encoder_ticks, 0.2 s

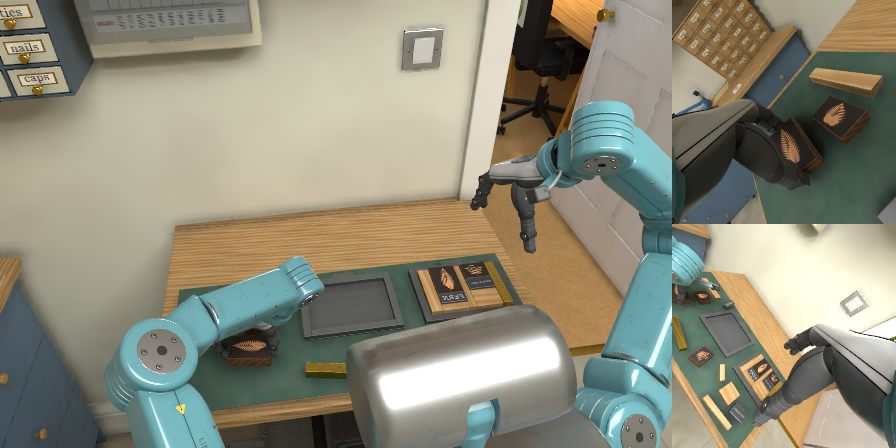R joints 150 57 -67 110 106 -116 58, 386 -270 1213, 0 0 -100, 100 0 0, 96, tips 15 -12 123, 21 106 124, 4 106 125. L joints 131 10 -117 90 90 -96 133, 571 112 920, 0 0 -100, -49 -87 0, 74, tips 15 -2 125, 21 -91 126, 4 -91 125. Torso joints 177. Camera -67 227 1729, 70 -33 -63, -45 -89 -3
3751,2698,1281,3305,3250,733,2705,96,15,-12,123,21,106,124,4,106,125,3536,2162,721,3068,3070,958,3561,74,15,-2,125,21,-91,126,4,-91,125,177

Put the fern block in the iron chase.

3751,2699,1281,3305,3250,733,2706,96,15,-12,123,21,106,124,4,106,125,3539,2162,724,3068,3072,955,3559,59,17,-32,123,21,-72,125,4,-81,124,177
